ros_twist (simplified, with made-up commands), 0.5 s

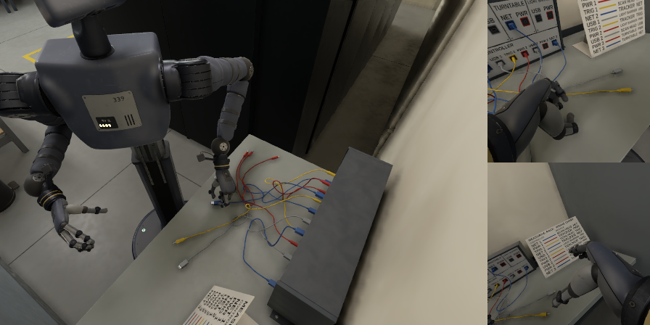R 314 -116 242, 22 86 -46, 97 -14 20, 96, tips 15 -12 123, 21 106 124, 4 106 125, -13 107 122, -28 104 102. L 195 248 61, 23 -43 -87, -89 -46 0, 15, tips 17 -26 106, 17 -68 108, 7 -43 74, -10 -40 66, -22 -39 59. Base. Camera 749 209 979, -62 16 -77, 22 98 3

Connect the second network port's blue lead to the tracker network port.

right_twist: {linear: {x: 0.000, y: 0.000, z: 0.000}, angular: {x: 0.00, y: 0.00, z: 0.00}}
right_gripper: {position: 0.096}
right_thumb: {thumb_x: 0.000, thumb_y: 0.000, thumb_z: 0.000}
right_index: {index_x: 0.000, index_y: 0.000, index_z: 0.000}
right_middle: {middle_x: 0.000, middle_y: 0.000, middle_z: 0.000}
right_ring: {ring_x: 0.000, ring_y: 0.000, ring_z: 0.000}
right_little: {little_x: 0.000, little_y: 0.000, little_z: 0.000}
left_twist: {linear: {x: -0.040, y: 0.050, z: -0.020}, angular: {x: -0.02, y: -0.01, z: -0.79}}
left_gripper: {position: 0.015}
left_thumb: {thumb_x: 0.000, thumb_y: 0.000, thumb_z: 0.000}
left_index: {index_x: 0.000, index_y: 0.000, index_z: 0.000}
left_middle: {middle_x: 0.000, middle_y: 0.000, middle_z: 0.000}
left_ring: {ring_x: 0.000, ring_y: 0.000, ring_z: 0.000}
left_little: {little_x: 0.000, little_y: 0.000, little_z: 0.000}
cmd_vel: {linear: {x: 0.000, y: 0.000}, angular: {z: 0.000}}
